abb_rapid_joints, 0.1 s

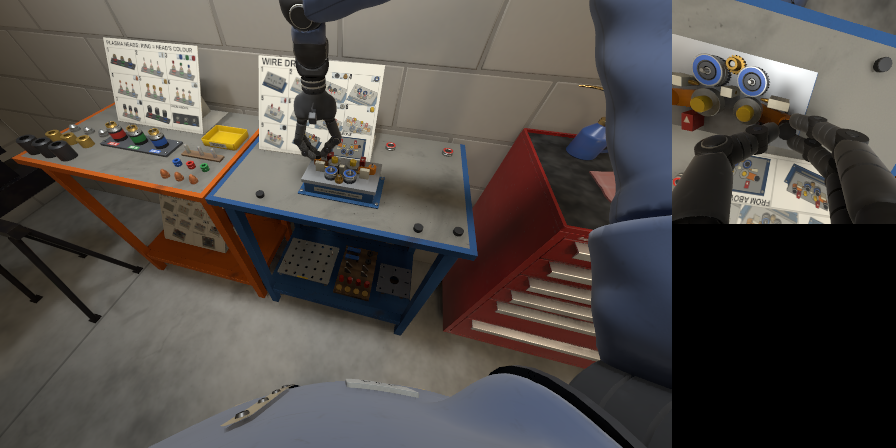R joints 121 16 -120 98 -66 26 89, 773 0 104, 0 0 -100, 16 99 0, 10, tips 0 -17 174, 15 16 177, -15 15 177. Torso joints 606. Base. Camera 133 -8 536, 63 -4 -77, -7 -100 0
MoveAbsJ [120.9,15.5,-119.7,98.1,-65.6,26.4,89.4], vmax, fine, tool0;
g_MoveTo 10.3;
Set_thumb [0.0,-17.3,174.2];
Set_index [15.2,16.0,176.6];
Set_middle [-15.2,14.9,177.3];
Set_torso [605.9];
Set_base [0.0,0.0,0.0];

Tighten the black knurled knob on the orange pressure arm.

MoveAbsJ [120.5,15.8,-119.1,98.0,-66.2,26.3,93.1], vmax, fine, tool0;
g_MoveTo 0.0;
Set_thumb [0.0,2.4,165.3];
Set_index [15.2,-1.4,169.2];
Set_middle [-15.2,-3.8,169.5];
Set_base [0.0,-0.1,0.0];
